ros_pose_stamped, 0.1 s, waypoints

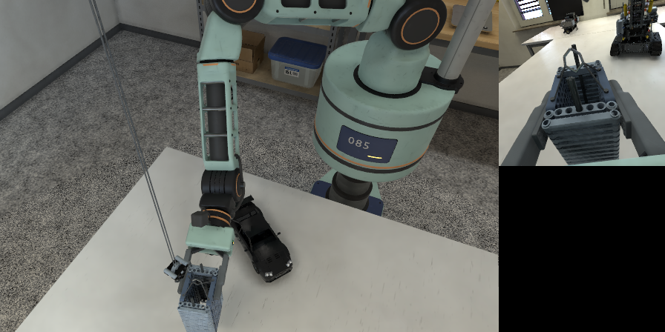R 708 -202 956, 95 24 -18, 25 -97 0, 55. Camera 926 -9 1614, -61 -26 -74, -39 92 0
pose: {position: {x: 0.7079, y: -0.2016, z: 0.9557}, orientation: {x: -0.761, y: -0.095, z: -0.636, w: 0.081}}
gripper: {position: 0.0554}

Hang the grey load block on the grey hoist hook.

pose: {position: {x: 0.7162, y: -0.2112, z: 0.9648}, orientation: {x: -0.768, y: -0.008, z: -0.641, w: 0.008}}
gripper: {position: 0.0470}
